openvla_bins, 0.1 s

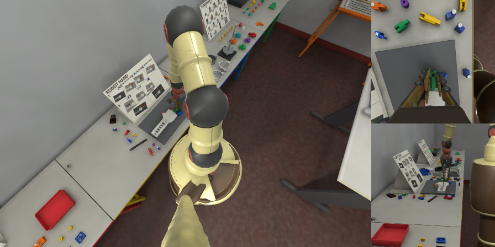R -49 -127 1063, 0 41 91, 75 60 -27, 16. Camera 973, 0 -41 -91

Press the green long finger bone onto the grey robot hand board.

128 128 128 128 128 128 0
